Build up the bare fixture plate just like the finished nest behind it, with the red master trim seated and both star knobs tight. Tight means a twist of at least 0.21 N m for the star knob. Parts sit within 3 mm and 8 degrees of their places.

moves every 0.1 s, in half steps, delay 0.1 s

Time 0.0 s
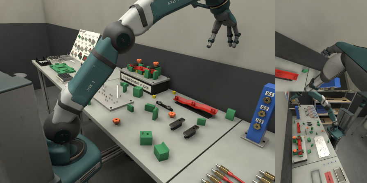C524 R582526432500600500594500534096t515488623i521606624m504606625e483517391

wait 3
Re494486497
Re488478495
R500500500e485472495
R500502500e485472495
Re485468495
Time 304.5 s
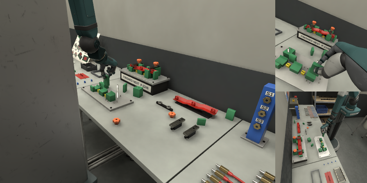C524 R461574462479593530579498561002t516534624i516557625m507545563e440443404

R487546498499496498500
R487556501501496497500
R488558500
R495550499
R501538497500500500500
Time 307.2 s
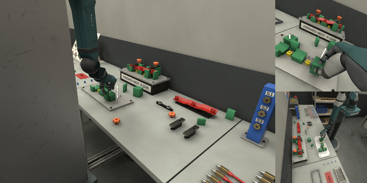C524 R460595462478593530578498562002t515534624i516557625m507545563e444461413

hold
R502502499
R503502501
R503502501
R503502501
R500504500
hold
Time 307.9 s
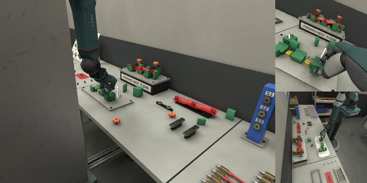C524 R460596463479593530578498562002t516534624i516557625m507545563e444462413

R499504498
hold
R502502499
R502502499
R500504500500500500500
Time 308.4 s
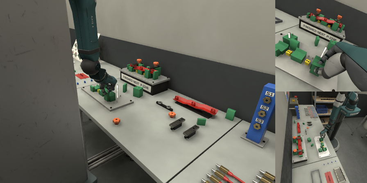C524 R460596462479593530579498562002t516534624i516557625m507545563e444462414

R500504500
hold
R499502498
hold
hold
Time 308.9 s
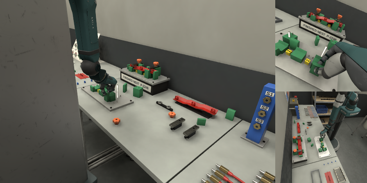C524 R460597462479593530579498562002t515534624i516557625m507545563e445463414

hold
Rt501507498i501493498
Rt501500500i500499500
Rt500498500i500502500
Rt500496500i500504500
Rt500496500i500504500
hold
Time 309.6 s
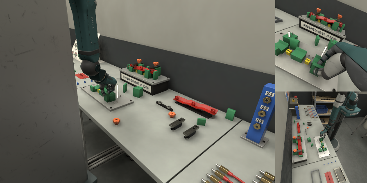C524 R460597462479593530579498562008t515530624i516561625m507545563e445463414

Rt500499500i499503500m500500502
Rm500499507
Ri500502500m500499505
Ri500501500m499499508
Rt500499500
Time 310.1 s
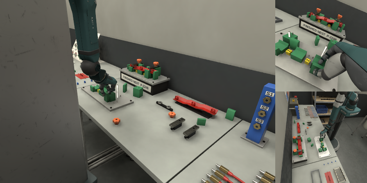C524 R460597462479593530579498562010t516529624i515565626m507544569e445463414

Rm500500505
hold
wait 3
R500496500
R500488500
R500472500
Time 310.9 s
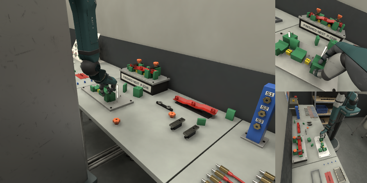C524 R460597462479593530579498562011t515528624i515565626m507543574e444462414

R499454503t500499500i500501500
R504434514498494497500
R507426528493488492500t500497500i500504500
R520440546490482487500i500503500
R531462558487478485500t500495500i500505500
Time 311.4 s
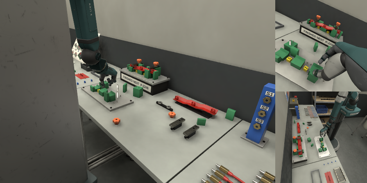C524 R461583466481594526575497566014t515526624i515567626m507544574e441450408

R538480566486474483500
R539488568485474481500t500495500i500505500
R537498569486474483500
R536502571487474482500t500496500i500504500
R536506571487474482500
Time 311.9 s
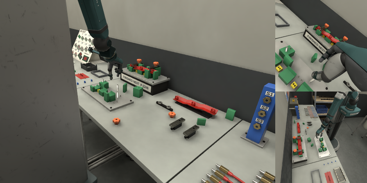C524 R471579482491599511558496582023t515521624i515573626m507544574e442454411

R537506573487472482500t500495500i500504500
R537514573487472482500
R533526569488474484500
R521546545492484491500
R510560522497492495500
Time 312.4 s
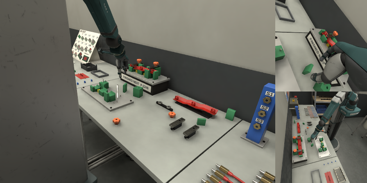C524 R480584500505600498536500593030t515516624i515578626m507544574e444470417

R505552504
R503532501
R502518499
R502514499
R500508500
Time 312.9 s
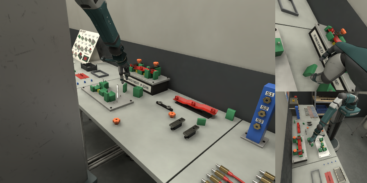C524 R481594501506600498535500594030t515515624i515578626m507544574e445478418

R500502500
hold
hold
hold
R502504499
R502508499
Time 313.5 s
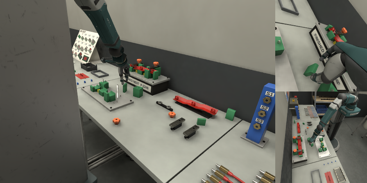C524 R481594501506600498535500594030t515515624i515578626m507544574e445479418

R503512498
R503512498
R502512499
R500512500500500500500
R500514500
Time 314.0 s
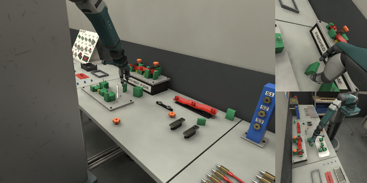C524 R482598501506600498535500594030t515515624i515578626m507544574e446482419

R502514499
R502512499
R499510498
R497510499
hold
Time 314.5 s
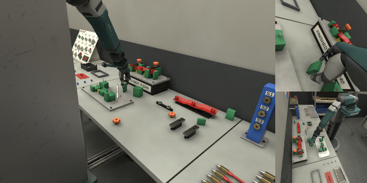C524 R482601501506600498535500594030t515515624i515578626m507544574e446484419

R500502500
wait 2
Rt500501500i500498500
R498500501t500505500i500495500
hold
Rt500505500i500495500
Rt500504500i500495500
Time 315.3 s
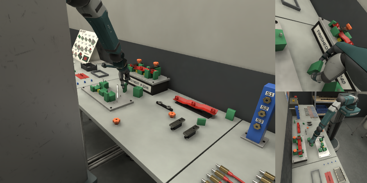C524 R482601501506600498535500594024t515519624i515573626m507544574e446485419

Ri500495500
Rt500503500i500495500
Rt500504500i500494500
Ri500495499
Rt501510498i501490497m500500498
Rt501516496i502484495m500500497
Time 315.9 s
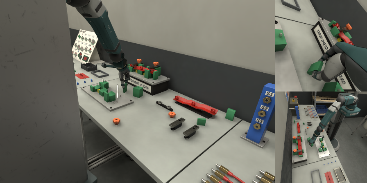C524 R482601501506600498535500594018t515522624i515567626m507544573e446485419

Rt501517496m500500497
Rt501518496i502483495m500500497
Rm500500497
Rm500500497
Ri503483495m500500497
hold
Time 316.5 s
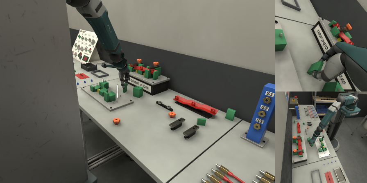C524 R482601501506600498535500594017t515523624i515567625m507544568e446485419

Rm500500497
hold
Rm500500497
hold
R500496500
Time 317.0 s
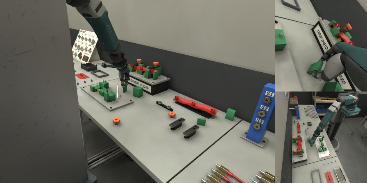C524 R482601501506600498535500594017t515524624i515567625m507544564e446485419

R500488500m500501499
R499468498
R499446498
R500422496
R503408485
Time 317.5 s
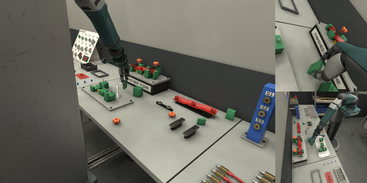C524 R482591501507600498535499594017t515524624i515567625m507545563e445475418

R509414460498504501500
R513432435498508501500
R519456413498510501500
R526472402498512501500
R528480396498514501500
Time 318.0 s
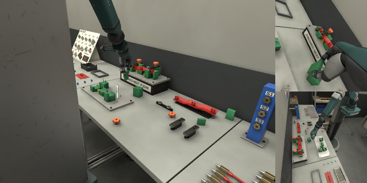C524 R486575484506600498541500591017t515524624i515567625m507545563e446455409

R528482392498514501500
R519490390497512499500
R511498390497512499500
R500510392498512501500
R493520396498510501500
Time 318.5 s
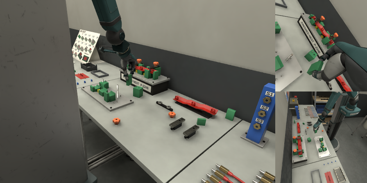C524 R489573457506600497551500586017t515524624i515567625m507545563e450443398

R489522405497508499500
R487518417499508498500
R489514437500506500500
R492510458498504501500
R497506479498502501500
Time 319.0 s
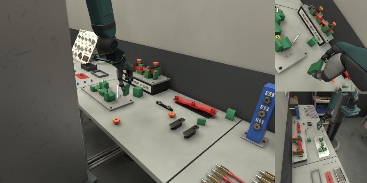C524 R486578438506600496556500583017t515524624i515567625m507545563e453441394

hold
hold
hold
B503500497
B512500491
B526500481
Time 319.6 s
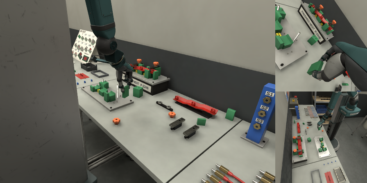C524 R486578437506600495557500582017t515524624i515567625m507545563e452441395

B540499472
B551498464
B560498459
R502500499 B564498457
B566497455
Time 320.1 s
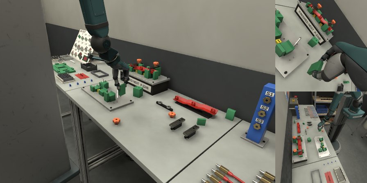C524 R480578445505600495566500575017t515524624i515567625m507545563e440441408

B564497455
B559498460
B549498467
R502500499 B538499474
B525499483
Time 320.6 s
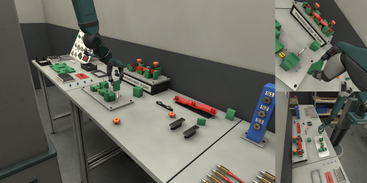C524 R474578455505600494576500565017t515524624i515567625m507545563e430441423

R500500500 B511500493
hold
hold
hold
hold
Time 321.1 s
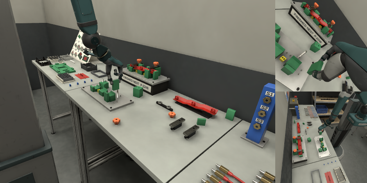C524 R473578457504600494577500563017t515524624i515567625m507545563e428441425

R498512501
R498524501501502502500
R500538500
R500544500
R499542498
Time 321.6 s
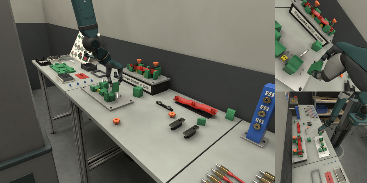C524 R472585457503600494578501563017t515524624i515567625m507545563e432447427

R499536498
R500526500
R499520503
R499512503
R499512503
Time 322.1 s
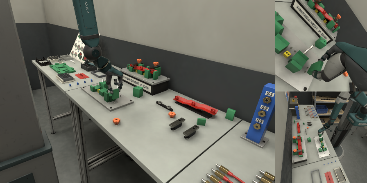C524 R472592457503600494578501563017t515524624i515567625m507545563e435453429

R499510503
R498510504
R498508504
R499506503500500500500
R498504501
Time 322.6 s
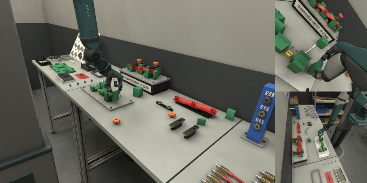C524 R472594458503600495578501563017t515524624i515567625m507545563e435455430

hold
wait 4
R502500499
R501500497
R501502497
R500502500
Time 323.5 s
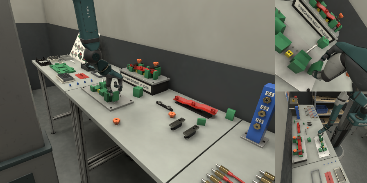C524 R472594458503600495578501563017t515524624i515567625m507545563e436455430

R500502500
R500502500
R499504498
hold
hold
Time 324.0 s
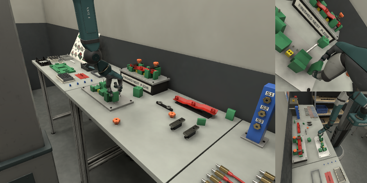C524 R472595458503600494578501563017t515524624i515567625m507545563e436456430

hold
R500500500
hold
R501502502
R501504502
hold
R500502500
R500504500
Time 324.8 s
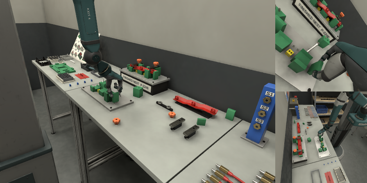C524 R472596458503600495578501563017t515524624i515567625m507545563e436456430

R500504500
R500504500
hold
R500502500
R500502500
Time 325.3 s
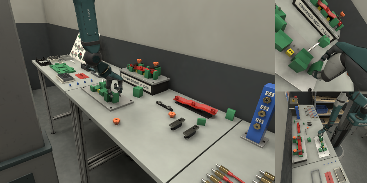C524 R472597458503600495578501563017t515524624i515567625m507545563e436457431

R500504500
hold
hold
R500500500
R500502500
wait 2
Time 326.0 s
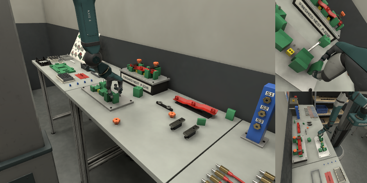C524 R472598458503600495578501563017t515524624i515567625m507545563e437458431

hold
Rt501509498i501492498
R498498501t500499500i500499500
Rt500498500i500502500
Rt500496500i500504500
Rt500494500i500508500m500499503
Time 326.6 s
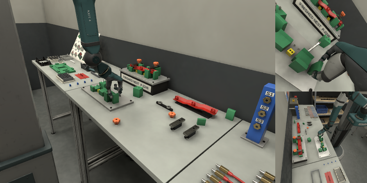C524 R472598458503600495578501563021t515521624i515569625m507545563e437458431

Ri500508500m500499507
Rt500498500i500505500m499499508
Rm499500506
Rm500500505
Rm500500503
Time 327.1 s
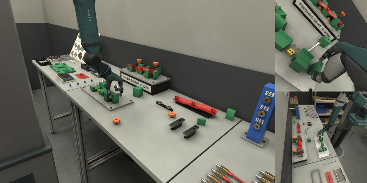C524 R472598458503600495578501563028t515517624i515577625m506543572e437458431

Rm500500502
Rm500500501
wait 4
R498500501
hold
hold
hold
R500498500
R500490500
R502474499
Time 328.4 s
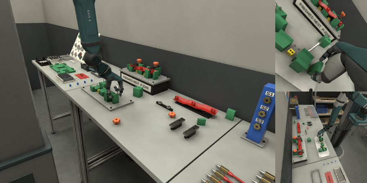C524 R472597458503600495578501563028t515517624i515577625m506543574e436457431

R503456498
R513434502499498498500
R523422512496496498500t500498500i500502500
R543432531495490496500
R559456547493486492500t500497500i500503500
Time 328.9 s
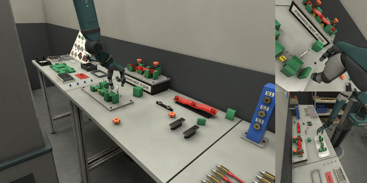C524 R477581461506600493576500565029t515516624i515578625m506543574e431445427

R569476560492482491500
R568490567492480491500t500497500i500503500
R564502571492480491500i500502500
R558512573492480491500t500497500i500502500
R556524569492480491500
